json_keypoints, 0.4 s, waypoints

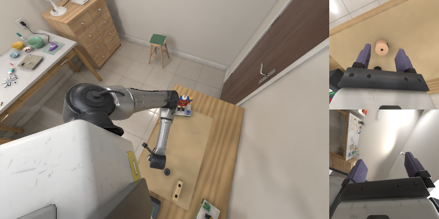R -157 -241 1080, -85 49 -20, -41 -35 84, 94. L 128 90 113, -6 26 -96, 97 24 0, 62. Base. Head 69 67. Camera 181 54 906, 14 36 -92, 93 -36 0
{"right": {"points": [-55.1, -299.9, 1104.2, -133.6, -220.7, 1031.9, -179.9, -261.1, 1127.9]}, "left": {"points": [136.0, 58.7, 228.1, 168.1, 100.5, 112.7, 88.7, 80.4, 112.4]}, "base": [0.0, 0.0, 0.000], "head": [1.198, 1.169]}

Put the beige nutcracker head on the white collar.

{"right": {"points": [-55.0, -300.0, 1104.0, -133.5, -220.8, 1031.7, -179.8, -261.2, 1127.7]}, "left": {"points": [137.0, 57.5, 178.5, 164.0, 102.4, 63.1, 86.9, 74.7, 63.3]}, "base": [-0.1, -0.2, 0.000]}
